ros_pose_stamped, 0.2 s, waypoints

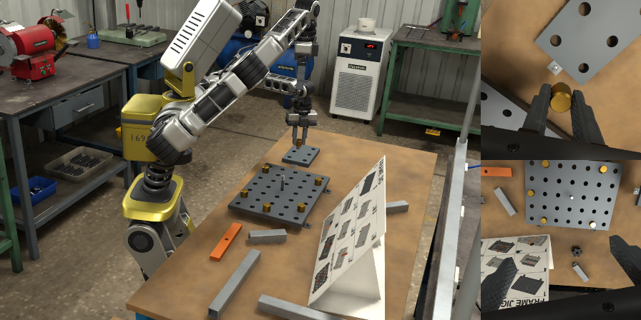R 401 43 448, 0 0 -100, 0 100 0, 110. L 433 353 108, 0 0 -100, 98 22 0, 24. Base. Camera 344 -1489 915, -6 90 -44, 99 9 4
right_pose: {position: {x: 0.4012, y: 0.0432, z: 0.4480}, orientation: {x: 0.000, y: -1.000, z: 0.000, w: 0.000}}
right_gripper: {position: 0.1100}
left_pose: {position: {x: 0.4331, y: 0.3535, z: 0.1080}, orientation: {x: -0.624, y: -0.781, z: -0.001, w: 0.000}}
left_gripper: {position: 0.0242}
base: {forward: 0.0000, left: 0.0000, turn_left: 0.000}

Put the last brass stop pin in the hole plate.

right_pose: {position: {x: 0.4011, y: 0.0434, z: 0.4480}, orientation: {x: 0.000, y: -1.000, z: 0.000, w: 0.000}}
left_pose: {position: {x: 0.4287, y: 0.2939, z: 0.1094}, orientation: {x: -0.624, y: -0.781, z: 0.001, w: -0.001}}
left_gripper: {position: 0.0142}
base: {forward: -0.0002, left: 0.0000, turn_left: 0.000}
